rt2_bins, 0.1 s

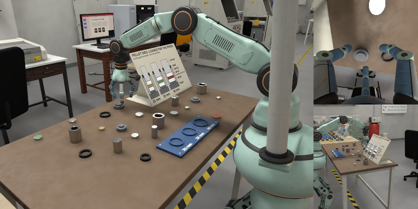R 642 75 73, 3 -2 -100, 31 95 -1, 75, tips 0 -45 146, 40 23 147, -40 23 147. Base. Camera -170 868 511, 55 -73 -39, -80 -60 0

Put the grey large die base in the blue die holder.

0 137 126 124 128 128 128 119 128 128 128 128 128 128 128 128 128 128 128 128
